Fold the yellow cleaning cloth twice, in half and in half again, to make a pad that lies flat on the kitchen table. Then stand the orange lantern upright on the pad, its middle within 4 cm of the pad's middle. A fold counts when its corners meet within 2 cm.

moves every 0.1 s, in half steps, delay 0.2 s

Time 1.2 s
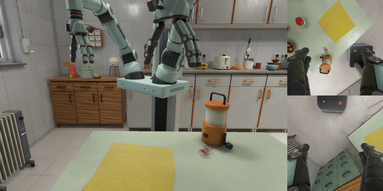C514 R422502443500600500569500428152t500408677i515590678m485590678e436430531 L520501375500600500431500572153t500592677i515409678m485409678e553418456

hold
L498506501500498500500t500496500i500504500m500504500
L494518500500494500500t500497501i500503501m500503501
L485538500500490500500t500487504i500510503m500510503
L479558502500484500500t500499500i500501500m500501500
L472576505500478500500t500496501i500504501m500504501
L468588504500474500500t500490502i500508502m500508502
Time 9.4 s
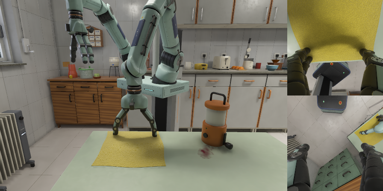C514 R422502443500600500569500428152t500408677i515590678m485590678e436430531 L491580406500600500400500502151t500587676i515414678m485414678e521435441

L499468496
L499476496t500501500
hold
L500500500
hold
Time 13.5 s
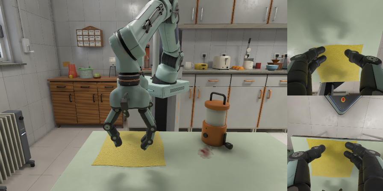C514 R491562414501600500600499498058t500459676i515539678m485539678e470471497 L490562356501600500400501502057t500540676i515461678m485461678e522452428

R495516495 L496518505e504508495
R490532491 L495532509500502500500
R489542487 L495542511
R491550487498502499500 L490548512
R491550489 L493550510500502500500
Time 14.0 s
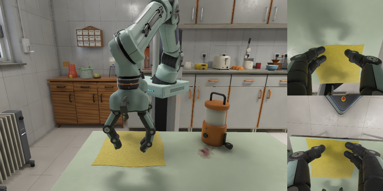C514 R490566413501600500600499498058t500459676i515539678m485539678e470475496 L490566357501600500400501502057t500540676i515461678m485461678e523453427

R493544494 L496544507
R497534497500500500500 L499534504
R499522498 L499522502
R498516499 L500514500
R498508499 L500508500
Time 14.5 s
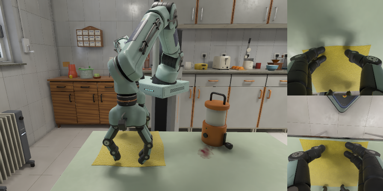C514 R488578410501600500600499497058t500459676i515539678m485539678e470484494 L488578359501600500400501503057t500540676i515461678m485461678e520459425

R500504500 L500504500
Lt500501500
hold
R500502500
hold
Lt500501501
hold
Rm500501501
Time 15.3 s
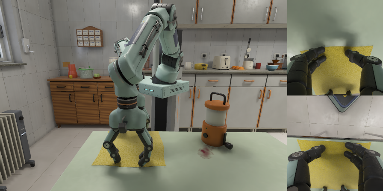C514 R488580410501600500600499497058t500459676i515539678m485539678e470486494 L488579359501600500400501503058t500540677i515460678m485461678e520460425

hold
Ri500501501 Lt500502500
R500504500
hold
Rm500502500
Ri500501500
Rt500502500i500498500m500499500 Lt500499500i500502499m500501500
Rt500505500i500495500m500495500 Lt500495500i500505500m500505500
hold
Rt500505500i500495500m500495500 L500502500t500495500
Rt500505500i500495500m500495500 Lt500495500i500505500m500505500
Rt500505500i500495500m500495500 Lt500495500i500505500m500505500
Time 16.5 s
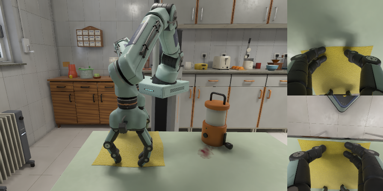C514 R488580410502600500600498497052t500462677i515537678m485536678e470486494 L489579359501600500400501503052t500537676i515463678m485463678e520460425

Rt500505500i500495500m500495500 Lt500495500i500505500m500505500
Rt500505500i500495500m500495500 Lt500495500i500505500m500505500
Rt500505500i500495500m500495500 Lt500495500i500505500m500505500
Rt500505500i500495500m500495500 Lt500495500i500505500m500505500
Rt500505500i500495500m500495500 Lt500495500i500505500m500505500
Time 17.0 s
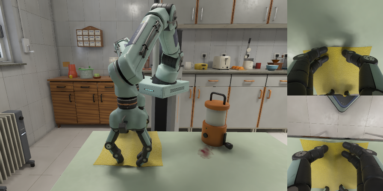C514 R488580410501600500600499497040t500468677i515531678m485531678e470486494 L489579359501600500400501503040t500531676i515469678m485469678e520460425

Rt500505500i500495500m500495500 Lt500495500i500505500m500504500
Rt500505500i500495500m500495500 Lt500495500i500505500m500504500
Rt500505500i500495500m500495500 Lt500495500i500505500m500504500
Rt500505500i500495500m500495500 Lt500495500i500505500m500504500
Rt500506500i500495500m500495500 Lt500496500i500505500m500504500
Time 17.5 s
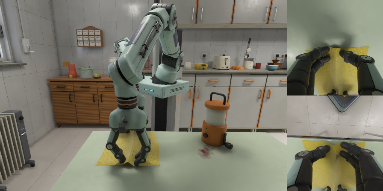C514 R488580410501600500600499497028t500474677i515525678m485525678e470486494 L488579359501600500400501503026t500523676i515475678m485475678e520460425

Rt500506500i500495500m500495500 Lt500496500i500505500m500504500
Rt500506500i500495500m500495500 Lt500496500i500505500m500504500
Rt500506500i500495500m500495500 Lt500496500i500505500m500504500
Rt500506500i500495500m500494500 Lt500496500i500505500m500504500
Rt500506500i500495500m500494500 Lt500496500i500505500m500504500
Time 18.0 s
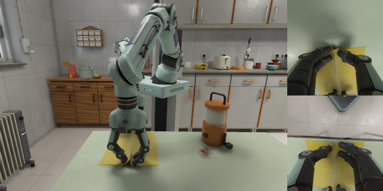C514 R488580410501600500600499497015t500481677i515518678m485519678e470486494 L488579360501600500400501503014t500517676i515481678m485480678e520460425

Rt500507500i500494500m500494500 Lt500496500i500505500m500504500
Rt500507499i500494500m500494500 Lt500496500i500505500m500504500
Rt500508499i500494500m500493500 Lt500495500i500505500m500504500
Rt500506499i500494500m500493499 Lt500495500i500505500m500504500
Rt500504498i500493499m500498499 Lt500499500i500506500m500505500
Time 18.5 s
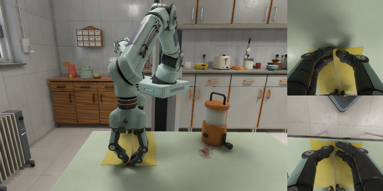C514 R488579410501600500600499497003t500487678i515511679m485514679e470486494 L488579360501600500400501503003t500512677i515487678m485486678e520460425

Rt500503498i500492499 L500504500i500501499
Rt500509496i500495497m500493497 Lm500506499
Rt500514494i500493496m500490496 Lm500507499
Rt500518493i500491495m500487496
Lt500497499m500502499
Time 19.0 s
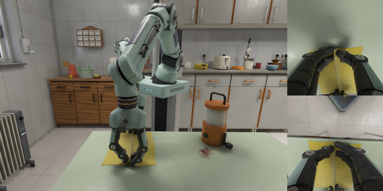C514 R488579410501600500600499497000t500487678i515507679m485512679e470486494 L489579359501600500400501503002t500512678i515487679m485488679e520459425

Rt500516493m500488496 Lt500492497i500506498m500504498
Lt500488495i500509497m500508496
L500504500t500486494i500511496m500510496
hold
hold
R499500502t500513494i500491496m500490496 L500500500t500489495i500508497m500508497
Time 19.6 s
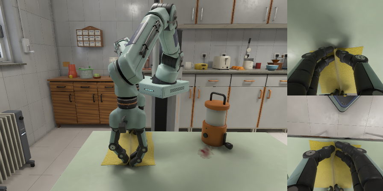C514 R488579410501600500600499497000t500489678i515508678m485510679e470486494 L488579360501600500400501503001t500512677i515487678m485490678e520460425

R499494504t500512495i500493497m500492497 L501494498t500490496i500507497m500507497
R499480504t500510496i500494498 L499480498t500492497i500506498m500506498
R496462505m500493498 L497462497t500493497i500505498m500505498
R492446506t500509497i500495498m500494498 L492446500
R486436506t500508497 L485434500t500494497i500504498m500505498
R478428511m500494498 L477426502t500494498i500504499
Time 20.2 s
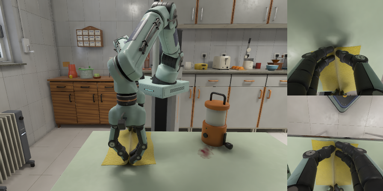C514 R488575411501600500600499497000t500489678i515509679m485511679e469482495 L488575359501600500400501503001t500512677i515488678m485489679e520457426

R467426514i500495498 L469422506m500504499
R454432516 L457428511
R445442518 L444440514501498498500i500504499
R436456522502498501500m500495498 L433454517m500504498
R427468525t500507497i500496498 L426468519500498500500e468502512
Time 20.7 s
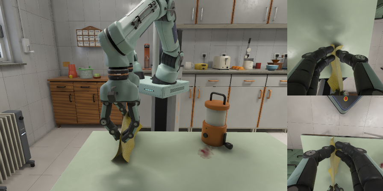C514 R481557413501600499600499497000t500488678i515509679m485511679e464468499 L481557362501600500400501503002t500512678i515487678m485489679e518449432

R422484526 L422482520e464510509
R423496524 L422494520e458518509
R432506521502498499500 L431504516t500495498e459522507
R443508519 L444506514498498499500e465520505
R461508514 L462504510
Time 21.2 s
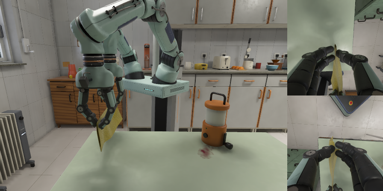C514 R462550419501600499600499498000t500489678i515509679m485511679e451458504 L461550367501600500400501502002t500512678i515487679m485489679e509450435

R475504510 L476504506
R488502505499500502500 L487500501
L496500499
hold
hold
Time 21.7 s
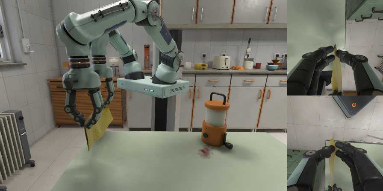C514 R452551421501600500600499499000t500489678i515509679m485511679e445457507 L452551370501600500400501501002t500512678i515487679m485489679e503453436

hold
hold
hold
hold
hold
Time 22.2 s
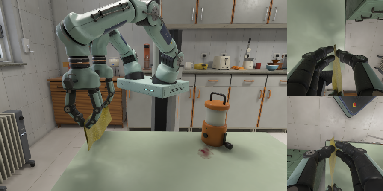C514 R452551421501600500600499499000t500489678i515509679m485511679e445457507 L452551370501600500400501501002t500512678i515487679m485489679e503453436

hold
hold
hold
hold
hold
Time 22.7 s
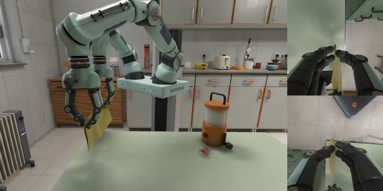C514 R452551421501600500600499499000t500489678i515509679m485511679e445457507 L452551370501600500400501501002t500512678i515487679m485489679e503453436

R503506503 L507504498
R512512503 L513510497
R522522502 L523520498
R532530503 L534526499500500500500
R545532504 L544530498
R553530502 L552528498
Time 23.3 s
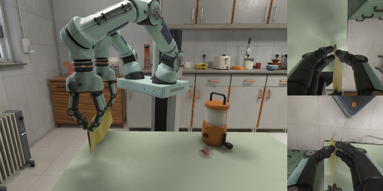C514 R455554422501600500600499499000t500489678i515509679m485511679e446457506 L455555370501600500400501501002t500512678i515487679m485489679e504453436

R560528502 L561524498
R562524503 L565520497
R564520501 L563520497
R564524501 L561520496
R560530502 L559528496
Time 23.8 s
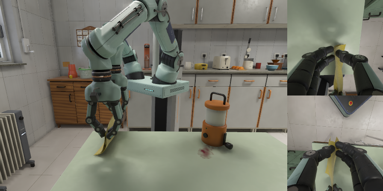C514 R470561422501600500600499499000t500489678i515509679m485511679e452460503 L469562370501600500400501501002t500512678i515487679m485489679e512449434

R555536503 L557534497
R549542501 L549538497
R541544501 L542540497
R532540503 L532538496
R524534503 L524532496
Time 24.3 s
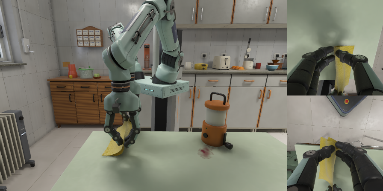C514 R484570422501600500600499499000t500489678i515509679m485511679e460464500 L484571370501600500400501501002t500512678i515487679m485489679e519448432

R514524502 L515522498
R508516502 L509514498
R504510501 L505506497
hold
hold
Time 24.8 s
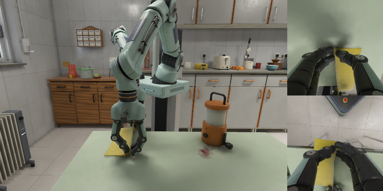C514 R488577422501600500600499499000t500491677i515507678m485511679e464469498 L488577370501600500400501501002t500512677i515487679m485489679e520451429

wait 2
R502504501t500504499 Li500503499m500504499
Rt500494500i500508501m500505500 L503500497t500505500i500495500m500495500
R506504502t500478500i500523501m500519500 L507500498t500519500i500482500m500481500
R508504500t500470500i500530501m500521500 L509498498t500527499i500474499m500474499
R509500498t500474500i500526500m500523500 L508498500t500524499m500477499
R511500499t500485499m500516499 L510500501m500485499
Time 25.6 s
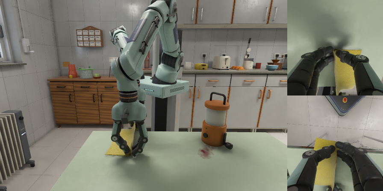C514 R489577422501600500600499499006t500486677i515513678m485515679e464469498 L489577370501600500400501501010t500517677i515483679m485485678e521451429

R511500499 L510500501m500493500
R510500501 L510500501t500502500i500498500
R510500501t500499500 L510500501
R510500501 L512500501
R511500499 L510500501
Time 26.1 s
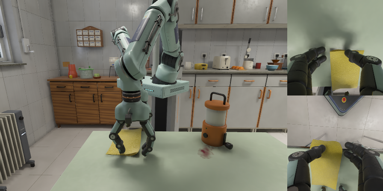C514 R492577422501600500600499499057t500460676i515539678m485539678e466470498 L491577370501600500400501501057t500540676i515461678m485461678e522450429

R511498499 L510500501
R508494500 L508496500
R506488502 L506488500
R502478501 L502476501
R496468501e488486505 L496466501
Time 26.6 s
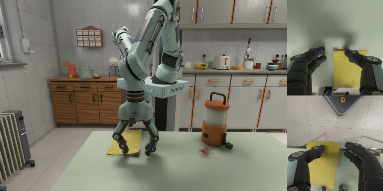C514 R495577422501600500600499499058t500459676i515539678m485540678e468470498 L494577370501600500400501501057t500541677i515461678m485461678e524449429

R483456501e481478507 L484456500
R471448500 L471448500
R463446500 L463448500e494484513
R462454502 L462454502
R471466500 L471466500
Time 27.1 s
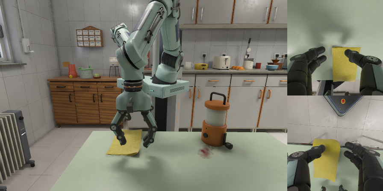C514 R492567422501600500600499499058t500459676i515539678m485540678e464464500 L491567370501600500400501501057t500541677i515461678m485461678e524445432

R479478500 L479478500
R489490501 L489490501
hold
hold
hold
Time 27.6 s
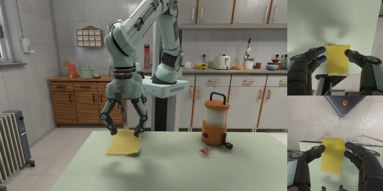C514 R485559422501600500600499499058t500459676i515539678m485540678e460460502 L484559370501600500400501501057t500541677i515461678m485461678e522443435

R495496503 L501500504498504499500t500497500i500503500m500503500
R488494505 L499500510496508499500i500502500m500502500
R477490508 L500498516494516500500t500489498i500508499m500508499
R470486512 L500500523492522500500t500498500i500502500m500502500
R460480516 L500500529488528499500t500495499i500504499m500504499
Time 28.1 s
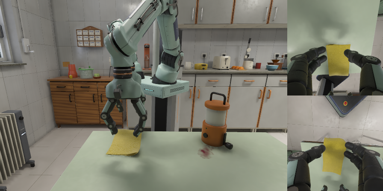C514 R483558423501600500600499499058t500459676i515539678m485540678e460459503 L484559371502600498400502505053t500538677i515463678m485463678e522442435

R453478520 L499502535487532496500t500503501i500499501m500499501
R451478520 L500500537487534496500
R453478518 L500500537487534496500i500499501
R453478518 L501502535485534496500
R453478520 L499502535485534494500
